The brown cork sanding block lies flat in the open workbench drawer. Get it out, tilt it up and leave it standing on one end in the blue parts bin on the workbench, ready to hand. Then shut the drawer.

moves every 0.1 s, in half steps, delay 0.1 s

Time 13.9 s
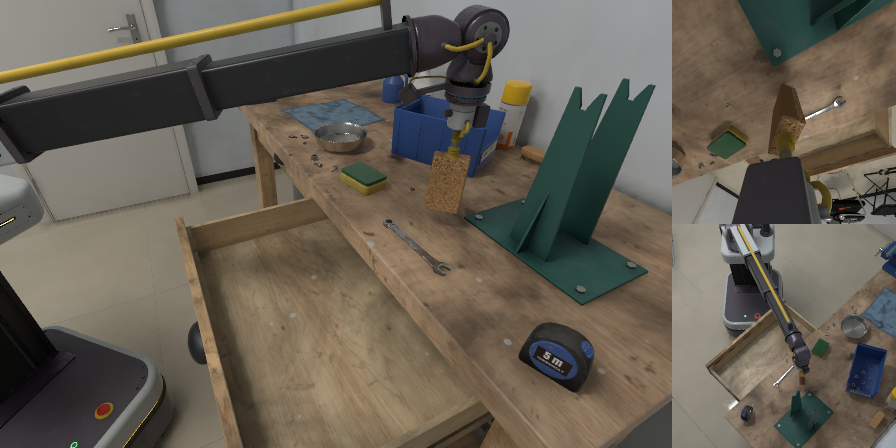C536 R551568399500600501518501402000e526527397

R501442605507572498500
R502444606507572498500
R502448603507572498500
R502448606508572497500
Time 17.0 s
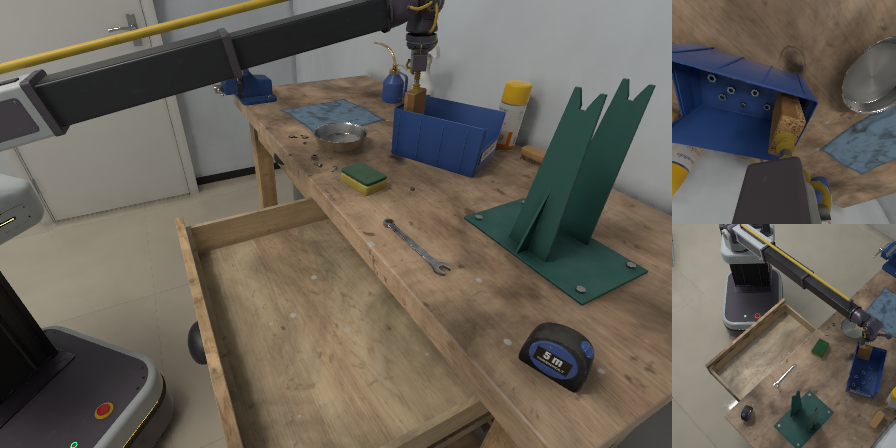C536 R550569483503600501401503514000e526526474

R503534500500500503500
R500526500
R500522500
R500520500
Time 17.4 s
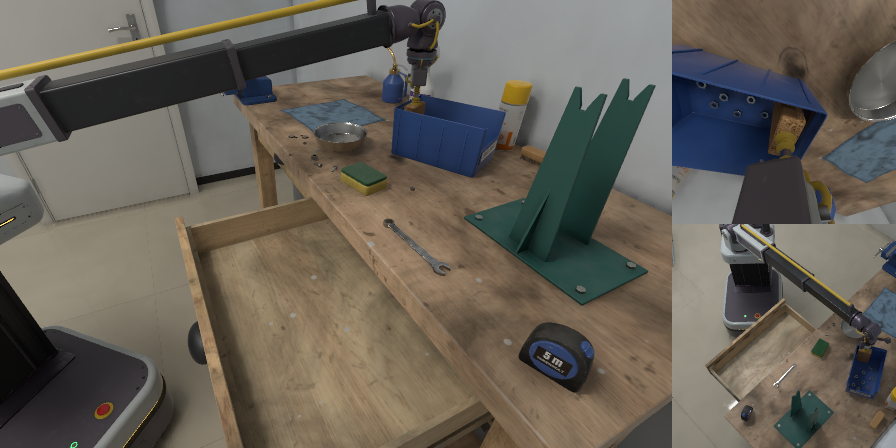C536 R551575483501600500401501514000e527531474

R500516500
R500514500
R500508500
hold
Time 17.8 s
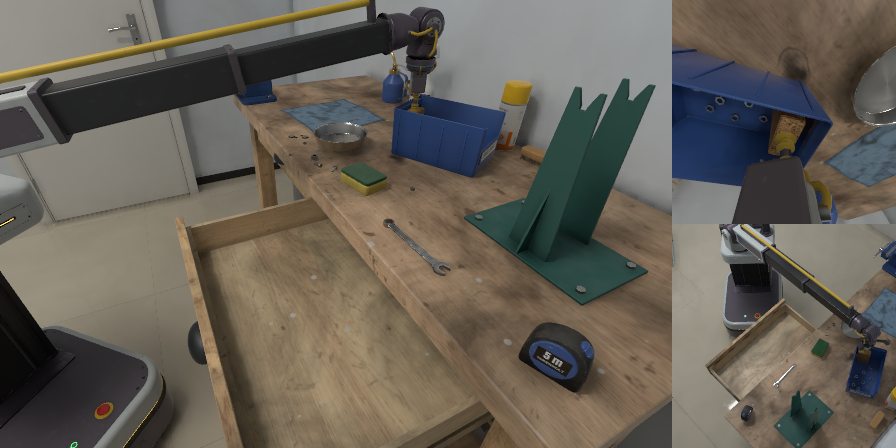C536 R551578483501600500401501514000e527534474

hold
R500502500500500500530
hold
hold
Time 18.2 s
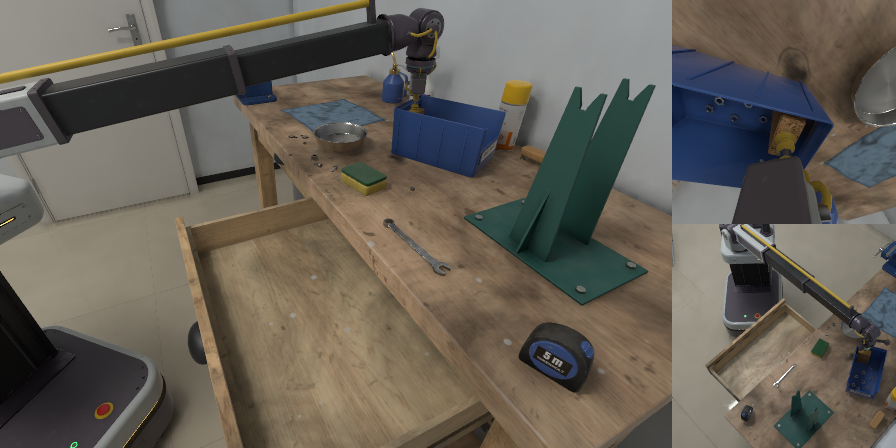C536 R551579483501600500401501514000e527534474

hold
hold
hold
R500498500
R500490500
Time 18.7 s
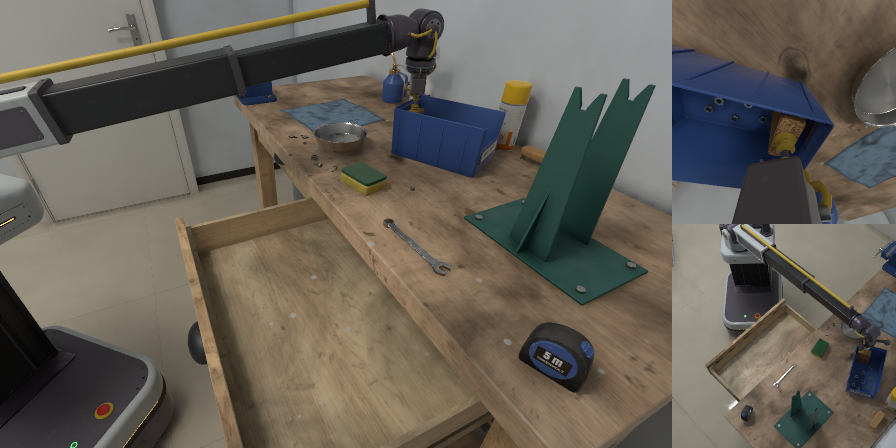C536 R551579483501600500401501514040e527534474

R499476499
R495458493501500499500
R489446485501498496500
R470454455508494488500
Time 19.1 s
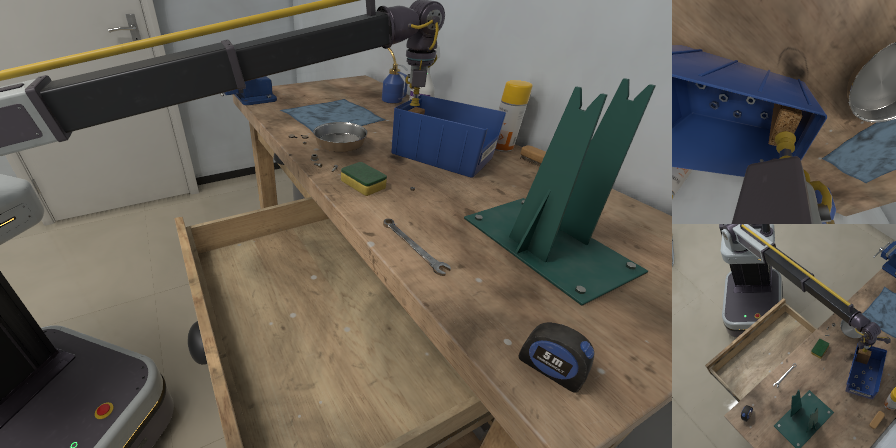C536 R550572482502600501401502513040e526528473

R452468425513488479500
R435486402515486474500
R433496398515486471500
R432504399515486471500
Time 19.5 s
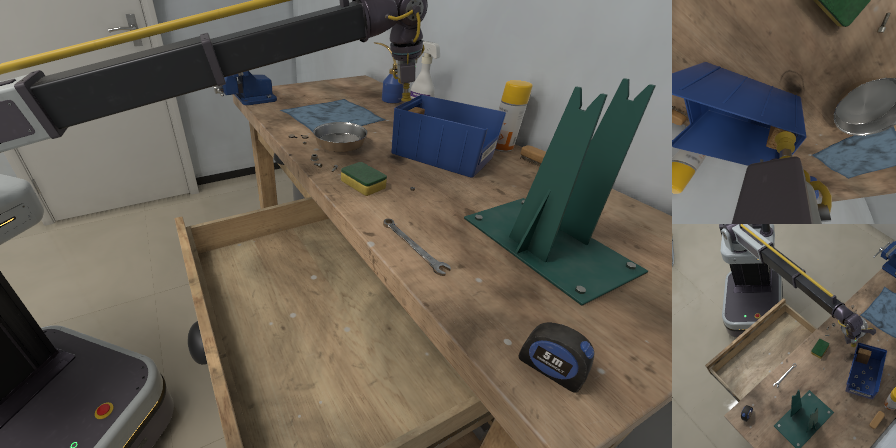C536 R541568467516598510401515507040e513525458

R433506398515484471500
R432510399514484472500
R430512398514484472500
R432512399513486474500
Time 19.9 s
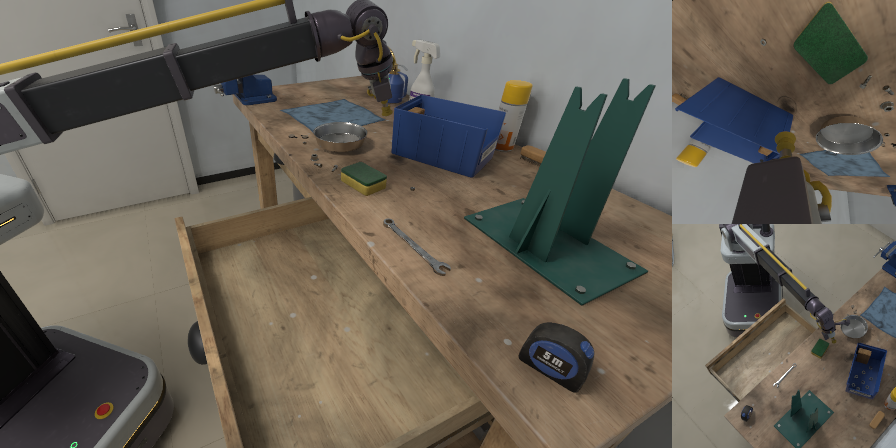C536 R527569447533592522406534499040e490529434

R430514401511486475500
R431518404510484477500
R431522404508484475500
R429524402506486476500
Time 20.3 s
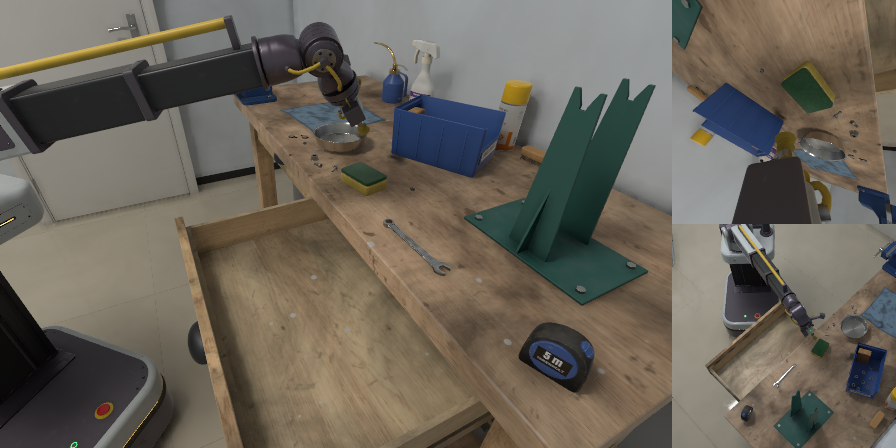C536 R513572427545583533414550492040e469536411

R429526402504486477500
R431528406502486480500
R431532404499486480500
R431534406497486482500
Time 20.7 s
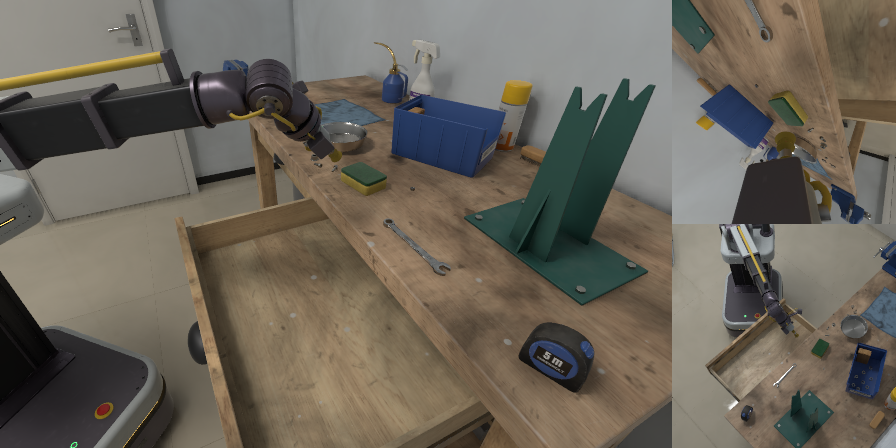C536 R499578408554574540424563486040e450545391

R429536408495486482500
R429534408493488483500
R428534409491488484500
R427532408489488485500
